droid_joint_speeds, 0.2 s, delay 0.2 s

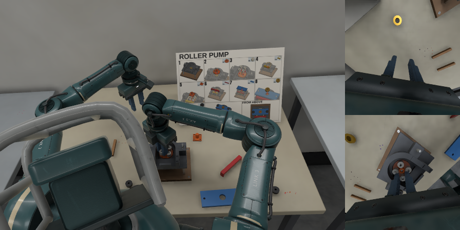R joints 98 9 -86 95 -82 94 -65, 394 41 104, 0 0 -100, -48 -88 0, 15. L joints 96 29 -86 63 92 -98 -85, 586 208 111, 0 0 -100, -87 49 0, 32. Torso joints 267. Base. Camera -113 -195 814, 67 25 -70, 27 -96 -7

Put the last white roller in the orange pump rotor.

[0.00, 0.00, 0.00, 0.00, 0.00, 0.00, 0.00, 0.73, 0.00, 0.00, 0.00, 0.00, 0.00, 0.00, 0.00, 0.70, 0.000, 0.000, 0.000, 0.00]
